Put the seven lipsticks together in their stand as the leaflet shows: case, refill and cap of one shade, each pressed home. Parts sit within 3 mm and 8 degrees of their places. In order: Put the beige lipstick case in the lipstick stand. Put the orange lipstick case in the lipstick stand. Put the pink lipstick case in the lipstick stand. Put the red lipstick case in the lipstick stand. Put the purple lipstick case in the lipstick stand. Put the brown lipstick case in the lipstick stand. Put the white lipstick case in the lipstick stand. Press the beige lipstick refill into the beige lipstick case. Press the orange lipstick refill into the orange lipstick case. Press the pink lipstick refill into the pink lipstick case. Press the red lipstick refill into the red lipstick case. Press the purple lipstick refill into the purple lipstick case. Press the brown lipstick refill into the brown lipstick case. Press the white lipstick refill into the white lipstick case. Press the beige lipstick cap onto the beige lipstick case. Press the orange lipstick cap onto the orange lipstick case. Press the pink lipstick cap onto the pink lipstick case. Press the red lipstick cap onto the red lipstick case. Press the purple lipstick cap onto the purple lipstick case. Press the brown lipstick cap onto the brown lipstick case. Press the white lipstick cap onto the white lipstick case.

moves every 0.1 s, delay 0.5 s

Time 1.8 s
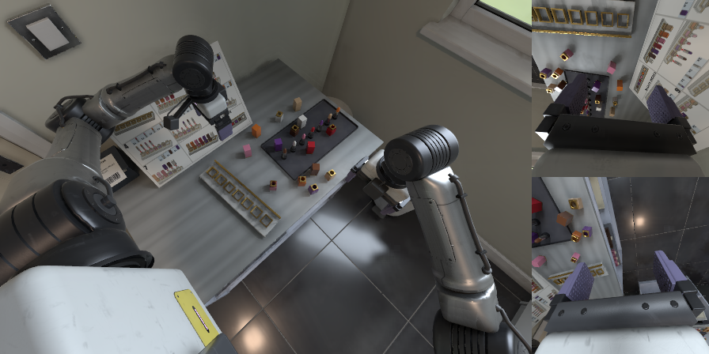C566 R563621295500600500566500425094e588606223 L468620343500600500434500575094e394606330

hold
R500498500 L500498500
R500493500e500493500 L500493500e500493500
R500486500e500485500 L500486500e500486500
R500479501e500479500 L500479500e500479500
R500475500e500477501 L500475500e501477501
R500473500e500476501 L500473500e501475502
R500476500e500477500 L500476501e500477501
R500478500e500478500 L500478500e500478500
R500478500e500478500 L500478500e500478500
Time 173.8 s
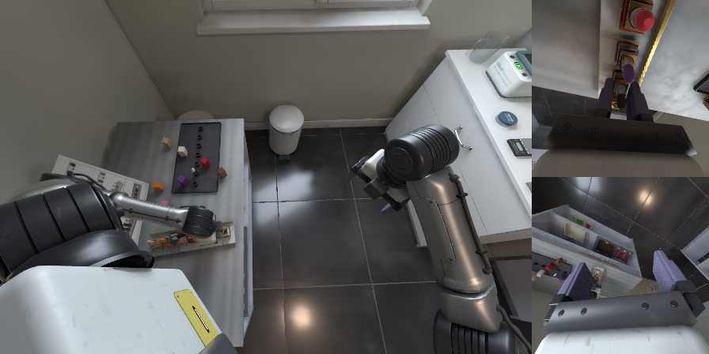C566 R562621294500600500565500424094e586606222 L455698283500600500484500599026e378628294

L499491500
L500482499
L499475501
L495471510
L488473522500501501500
L484482534500502501500
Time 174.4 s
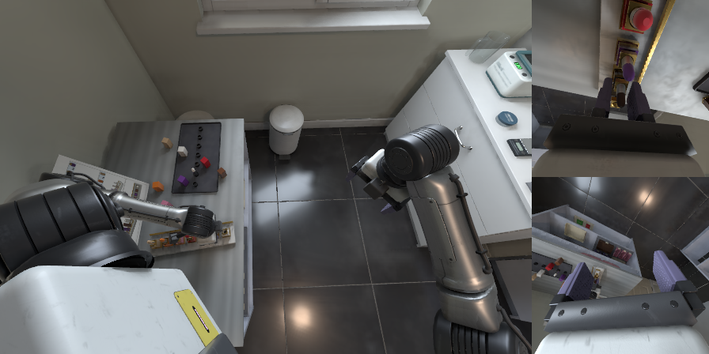C566 R562621294500600500565500424094e586606222 L455697283500600500484500599026e377627294

L483492541500503500500
L482499545500503500500
L481501546500502500500
L482500546500502500500
L483498545500503500500
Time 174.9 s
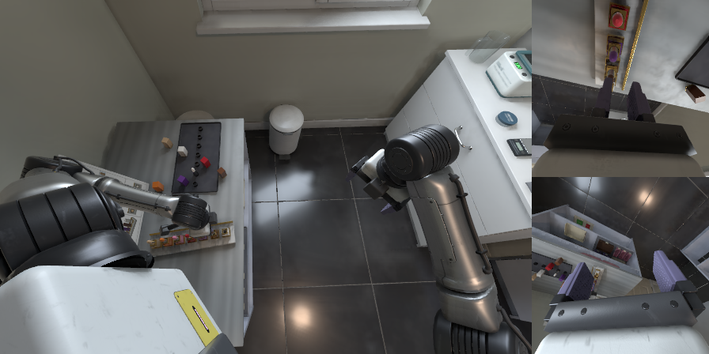C566 R562621294500600500565500424094e586606222 L452685288500600500485500599026e374620301

L484498544500503500500
L483500544500503500500
L483502543500502500500
L483503544500502500500
L481507542500502500500
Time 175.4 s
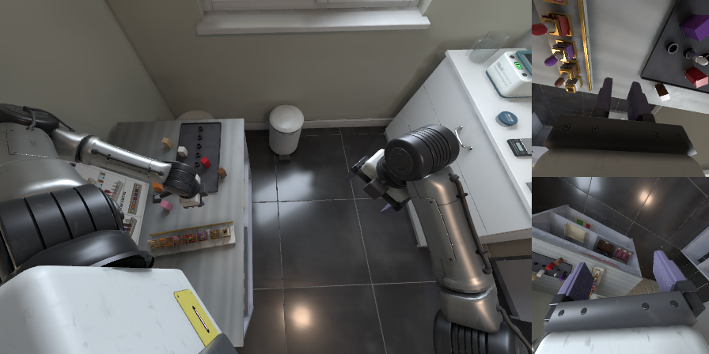C566 R562621294500600500565500424094e586606222 L443684311500600500490500599026e373597318

L480513540501502500500
L484523531501502500500
L491531520
L497534508
L500531503
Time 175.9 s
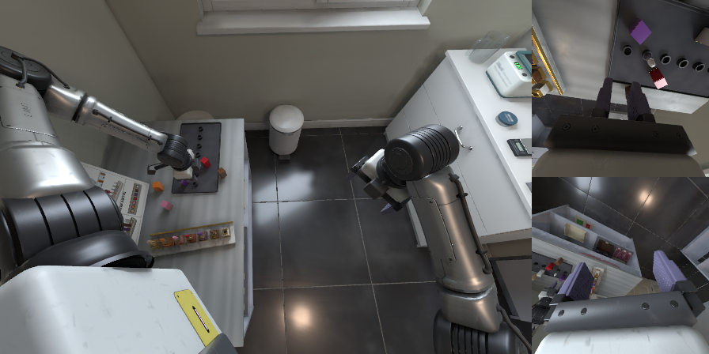C566 R562621294500600500565500424094e586606222 L434684334500600500494500600026e381576333

L501525501
L501520499
L501514499500500500500
L500510499
L500505500
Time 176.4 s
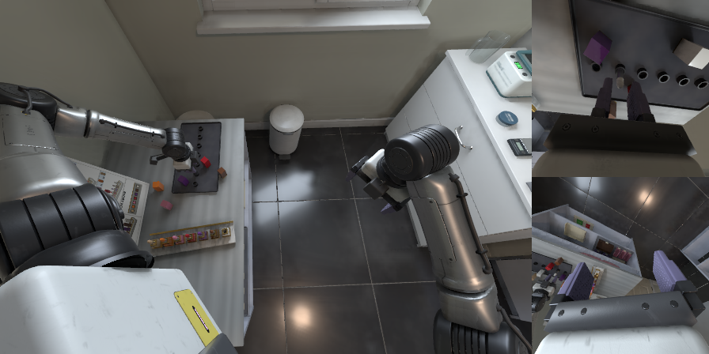C566 R562621294500600500565500424094e586606222 L428698346500600500496500600026e376590325

hold
hold
L500500500500500500483
hold
hold
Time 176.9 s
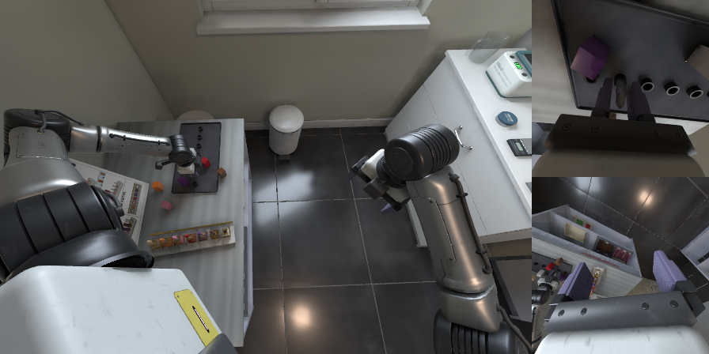C566 R562621294500600500565500424094e586606222 L428706346500600500496500600026e376602320

hold
hold
hold
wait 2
L500500500500500500496
hold
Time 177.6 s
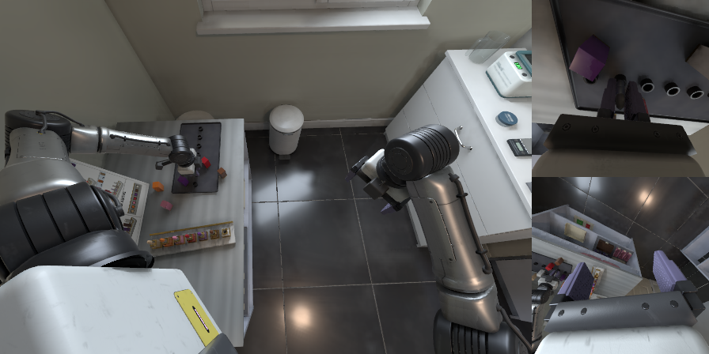C566 R562621294500600500565500424094e586606222 L428706346500600500496500600013e377602320

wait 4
L500496500
L500490500
L499478501
L499468500
L502462494
L507462485
L515473473499499500500
L521486464499498500500
L524496457499497500500
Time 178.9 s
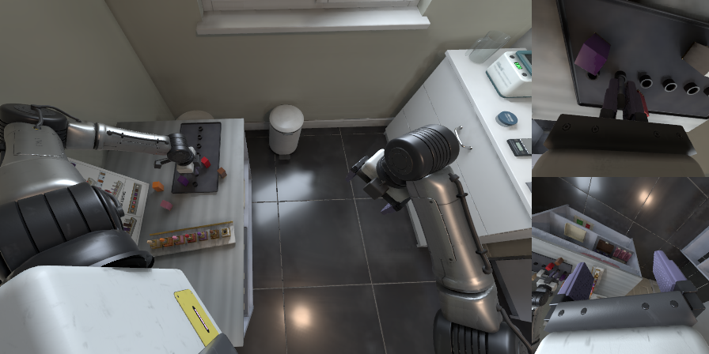C566 R562621294500600500565500424094e586606222 L428702346500600500496500600012e376597322

L525499456500497500500
L525499457500497500500
L525499457500498500500
L525500457500498500500
L526501458500498500500
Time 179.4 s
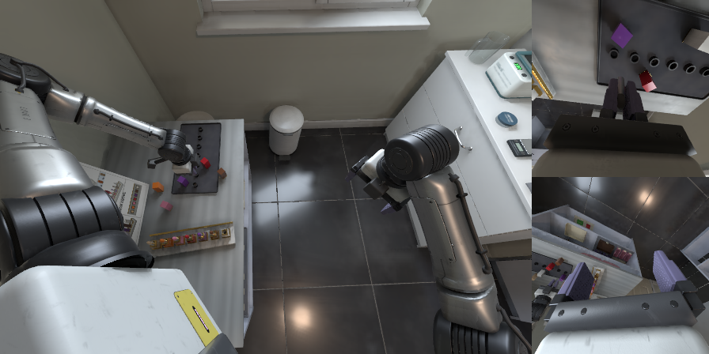C566 R562621294500600500565500424094e586606222 L434687336500600500495500600012e379580330

L526502458500497500500
L526503458
L524502459500498500500e512544469
L522501462500498500500
L520501467499498500500
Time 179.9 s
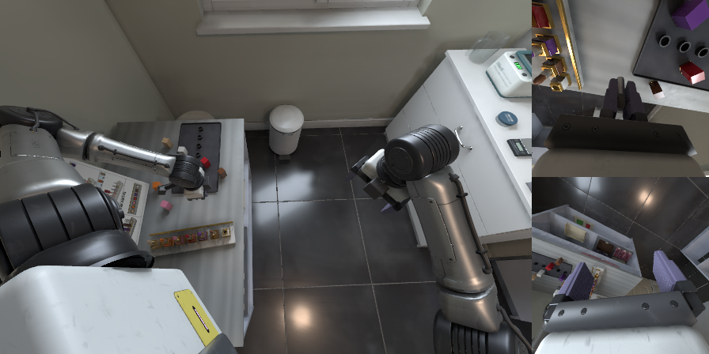C566 R562621294500600500565500424094e586606222 L446686314500600500490500600012e374601318

L517502473499498500500
L512505481
L508507487
L504509494
L502509499
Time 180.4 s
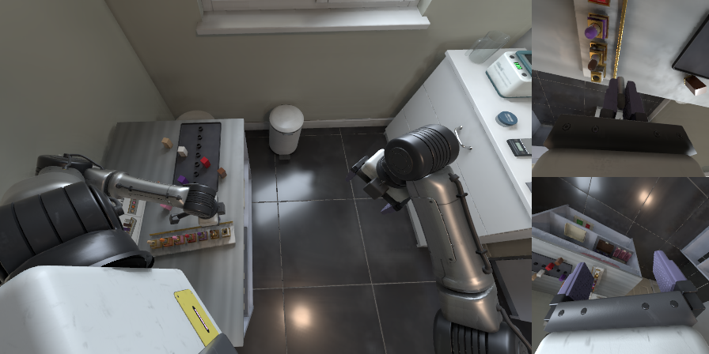C566 R562621294500600500565500424094e586606222 L459687293500600500486500599012e379624303

L500506502
L500503502
hold
hold
hold
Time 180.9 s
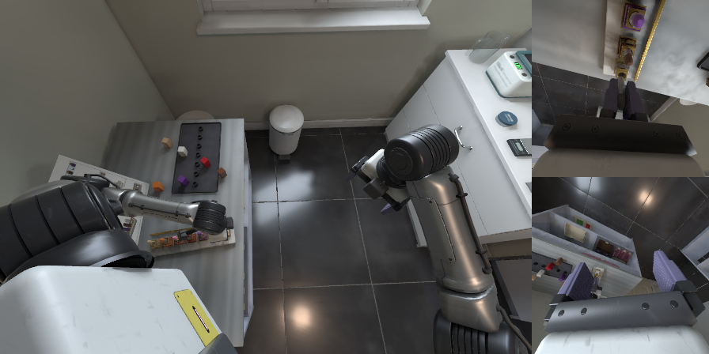C566 R562621294500600500565500424094e586606222 L465690283499600499484500599012e385634295

hold
L500501501
hold
L501502501
L501503500
L500505500
L500505500
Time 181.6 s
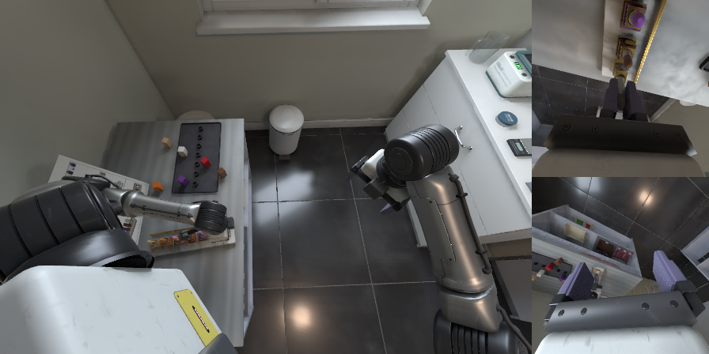C566 R562621294500600500565500424094e586606222 L465691284500600499484501599012e385634295

L500505500
L501506499
L500506499
L500506500
L500506500
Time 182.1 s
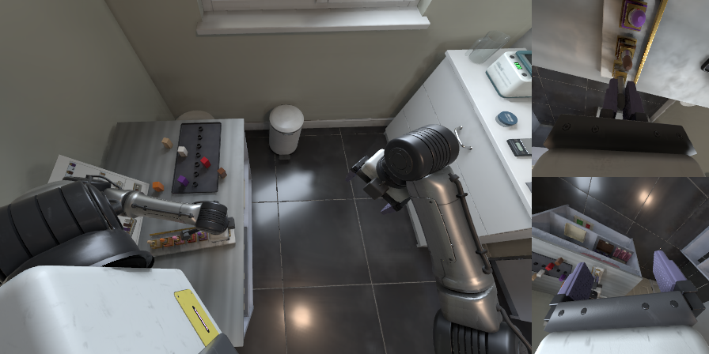C566 R562621294500600500565500424094e586606222 L465693284499600499485500599012e385634295

L500506500
L500505500
L499505500
L500504500
L500503500
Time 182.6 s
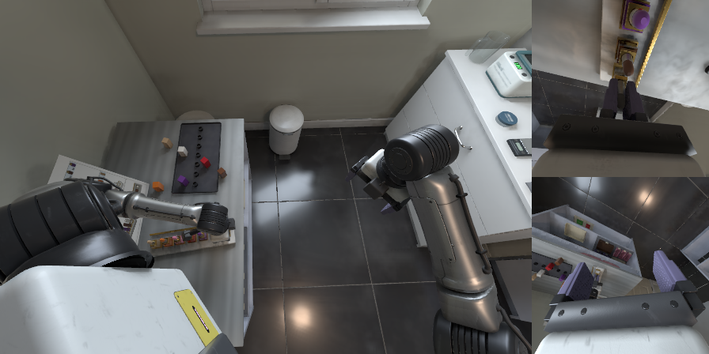C566 R562621294500600500565500424094e586606222 L465696284499600499485500599012e386635294

L500503500
L501503500
L500500500
hold
hold
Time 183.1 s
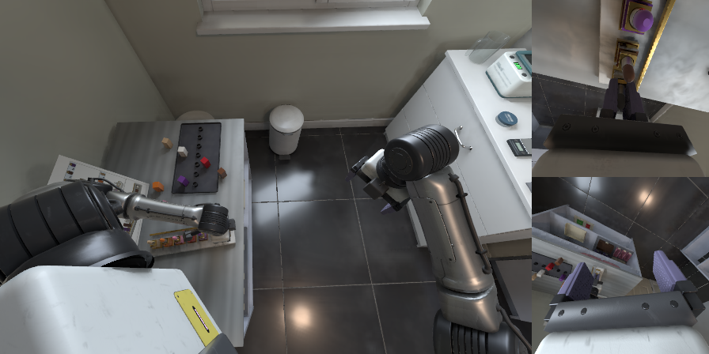C566 R562621294500600500565500424094e586606222 L465699284499600500484500599012e386635294

hold
hold
hold
L500499500
L500498500
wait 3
L500501500
L500502499
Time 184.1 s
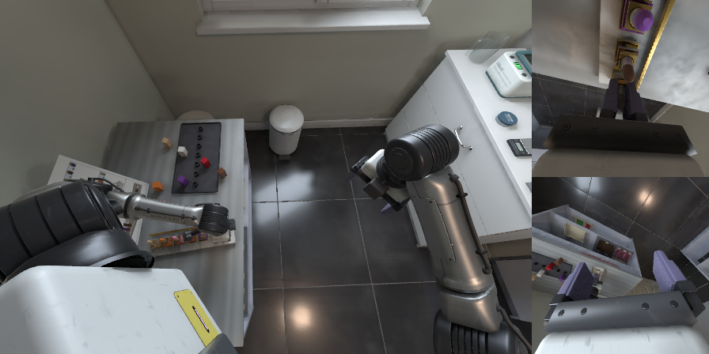C566 R562621294500600500565500424094e586606222 L465698284500600500485500599012e386635294

L500503499
hold
L500502500500499500500
hold
hold
L500501500500500500514
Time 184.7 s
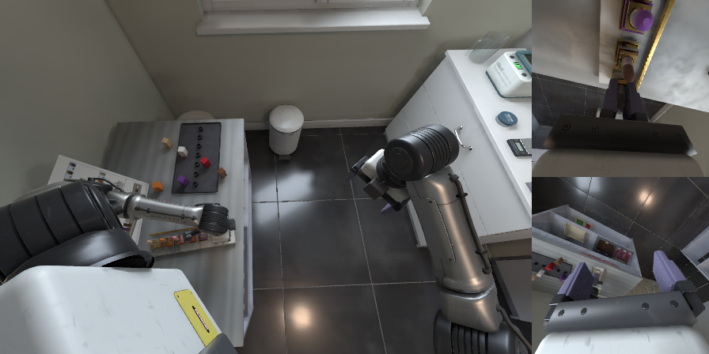C566 R562621294500600500565500424094e586606222 L465699284499600500484500599012e386635294

L500500500
hold
hold
hold
hold
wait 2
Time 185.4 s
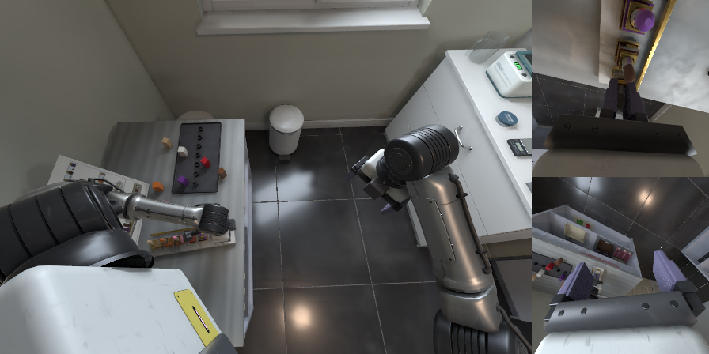C566 R562621294500600500565500424094e586606222 L465699284500600500484500599012e386635293

L500496500500500500514
L501491500
L501482500
L500475501
L492471508500502500500
L484472519500503500500
L477482532500504500500
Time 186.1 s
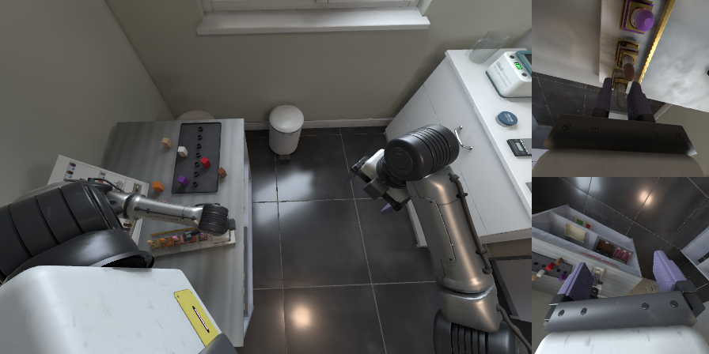C566 R562621294500600500565500424094e586606222 L465698284500600500484500599026e386635293

L475494539500504500500
L473500542500505500500
L472500541500505500500
L470500541500505500500
L468501541500505500500
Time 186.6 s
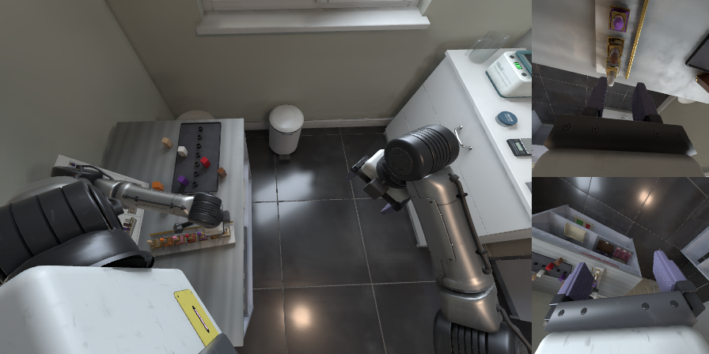C566 R562621294500600500565500424094e586606222 L461685289500600500486500599040e382629300

L468501541500505500500
L469500540500505500500
L472500539500505500500
L473499539500505500500
L472498540500505500500e541446538
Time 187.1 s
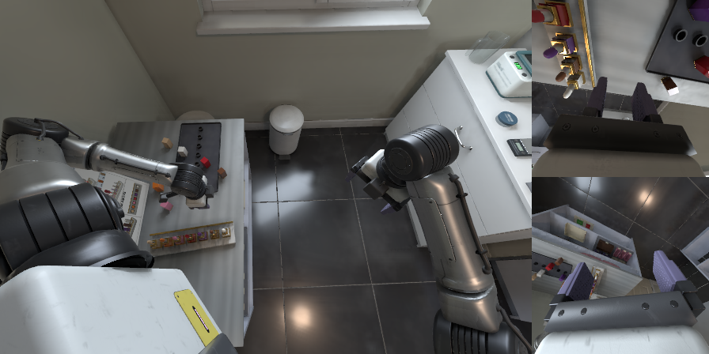C566 R562621294500600500565500424094e586606222 L447684311500600500495500600040e374604316

L469497542500505500500e540455528
L468499541500505500500
L468502539500504500500e519482510
L470502538500505501500e512491506
L472501538500505500500e510495505
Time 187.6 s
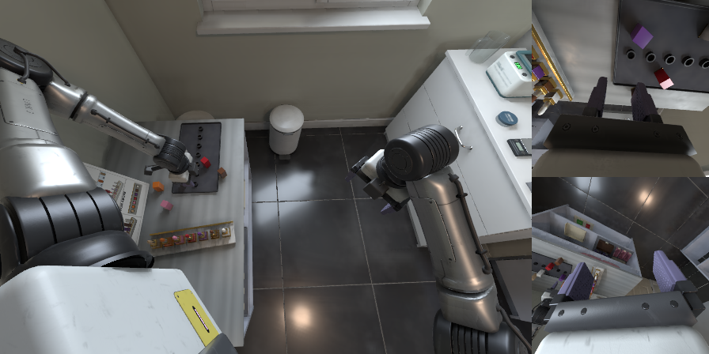C566 R562621294500600500565500424094e586606222 L431684331500600500504500600040e382574334

L475499537501505500500e504498502
L476499535501504500500e487504493
L475499532500504501500
L473500533500504500500
L473505535500505500500
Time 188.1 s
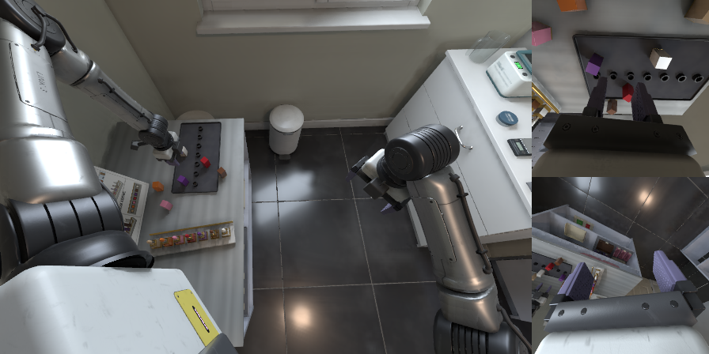C567 R562620290500600500565500424094e586606218 L416683349500600500514501599040e397558341

L473512536500505500500
L477521531500504500500
L484530521
L492535510
L497535503501501501500
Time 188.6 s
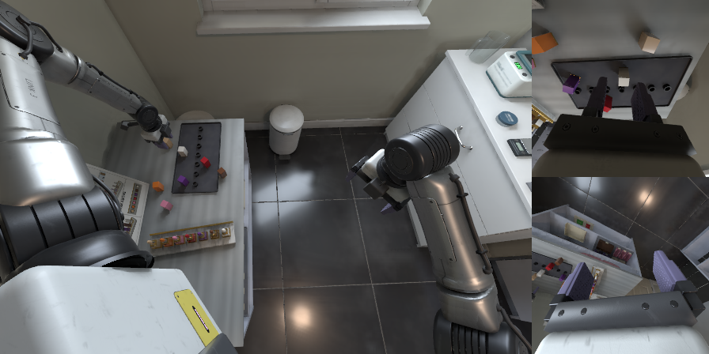C566 R562621294500600500565500424094e586606222 L402684370500600500520500598040e390562340

L500531502
L500525501
L499519501
L499513500
L500509500500500500500
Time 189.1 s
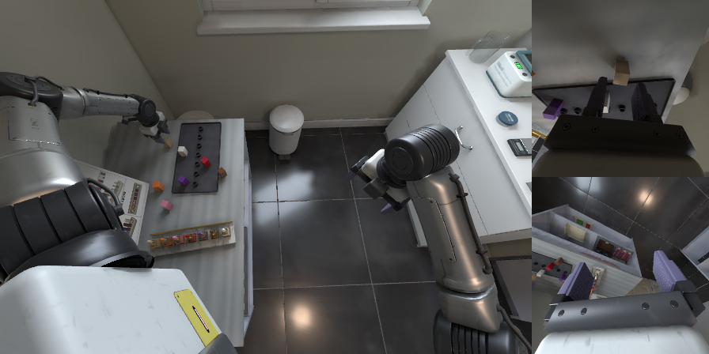C566 R562621294500600500565500424094e586606222 L394697382500600499524500597040e380588329

L499505500
L499503500
hold
L500500500
L500500500500500500478
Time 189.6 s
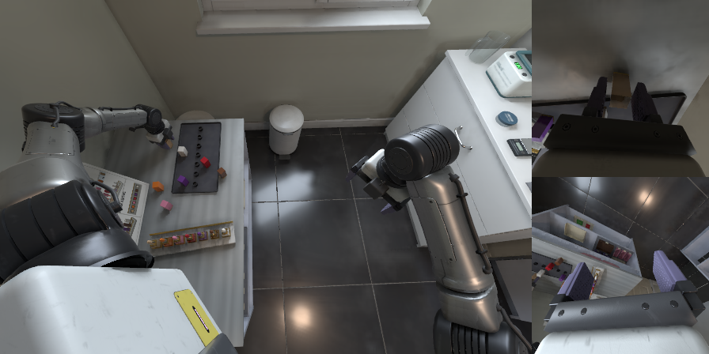C566 R562621294500600500565500424094e586606222 L394708382500600500525500597040e383603325

hold
L500500500
hold
hold
hold
hold
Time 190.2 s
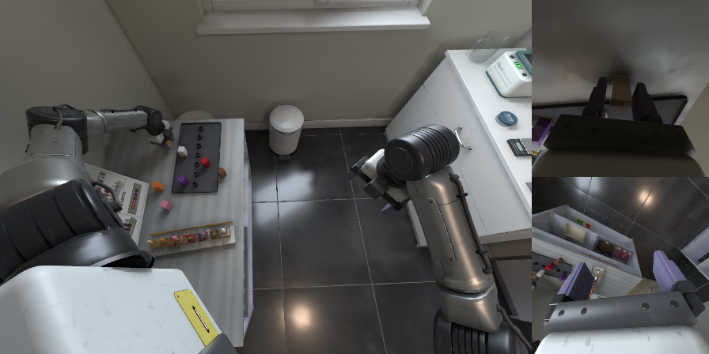C566 R562621294500600500565500424094e586606222 L393709382500600500525500597040e383605325

L500500500500500500492
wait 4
L500495500
L499489499
L498477501
L498467501
L500459498
L502457492
L505460481499499499500e522422532
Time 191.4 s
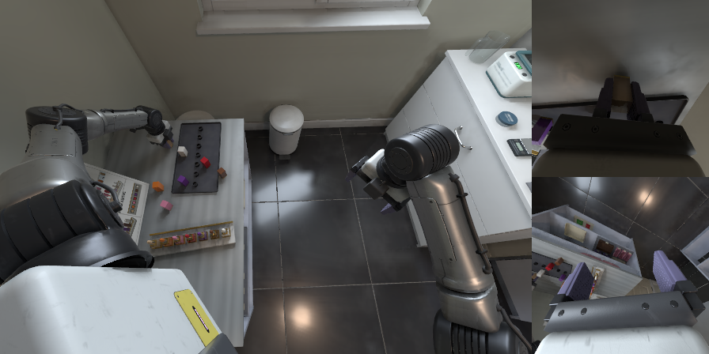C566 R562621294500600500565500424094e586606222 L394709382500600500525500597024e383604325

L506466471499497500500e535428531
L503476462500495500500e531445522
L502487454500494500500
L502496450499494500500
L505499450499494500500
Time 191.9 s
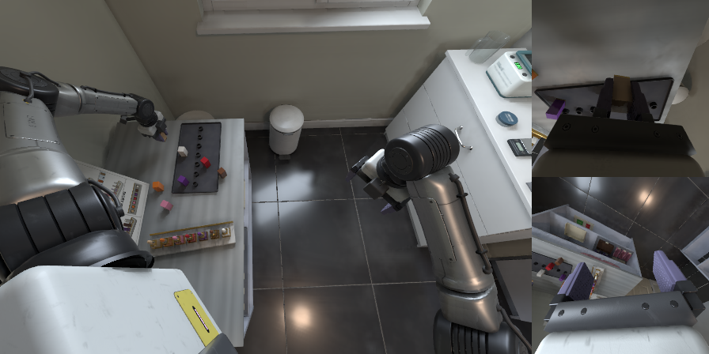C566 R562621294500600500565500424094e586606222 L393692380500600501525499597024e380581331

L506501450499494500500
L506501449500495500500e532500515
L505502451500495500500e526506512
L504501452500495500500e518509508
L505500453499494500500e505509503
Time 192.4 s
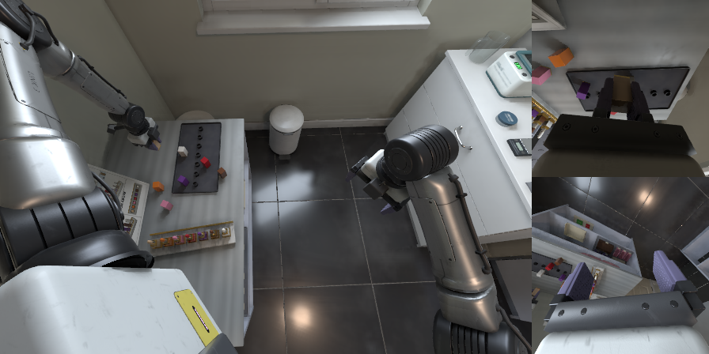C566 R562621294500600500565500424094e586606222 L395681361500600501518499598024e394555342

L505499453499494500500e494509499
L504499452500495500500e483509495
L504500451500495500500e473514489
L504501451500495500500e464514484
L505501452500494499500e460515480
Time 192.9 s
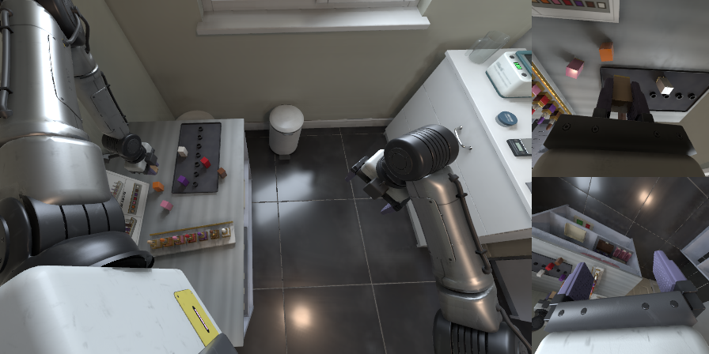C566 R562621294500600500565500424094e586606222 L398682335500600501508499600024e409556349

L504500452500494499500e459517477
L503499452499495500500e462519476
L503499454499495500500
L504500458500495500500
L503501464500496500500e479522481
